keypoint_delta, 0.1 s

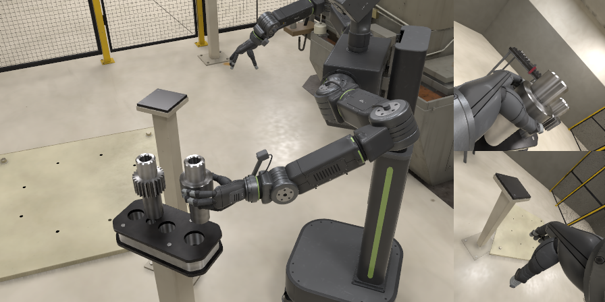R 38 787 1772, 0 100 0, -99 0 15, 81, tips 13 -10 103, 18 89 104, 3 90 105, -11 90 102, -24 88 86. L -100 678 873, -87 0 49, 49 0 87, 72, tips 6 4 103, 16 -81 105, 2 -80 106, -19 -64 106, -32 -64 94. Camera 930, -2 56 83, 100 4 0

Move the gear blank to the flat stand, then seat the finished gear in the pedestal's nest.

R502500502499500499499500499 L506494532497500491508500518t507486500i501508501m501512499r505509499l504505500
